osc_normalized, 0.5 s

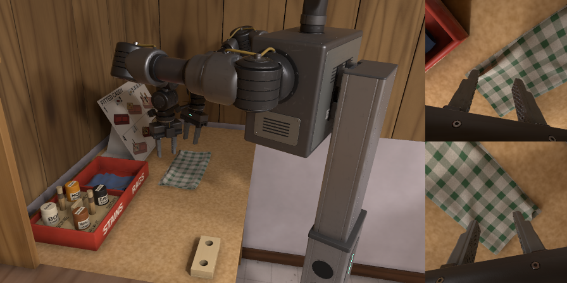R 521 -106 100, 9 13 -99, 99 -15 7, 47. L 518 47 101, 0 0 -100, -43 -90 0, 47. Base. Camera -251 913 683, 50 -76 -42, -83 -56 3

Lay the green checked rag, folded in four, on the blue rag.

[-0.426, 0.142, 0.067, 0.220, -0.058, -0.793, -0.04, 0.102, -0.276, 0.059, -0.001, 0.008, 0.911, -0.04, 0.000, 0.000, 0.000]
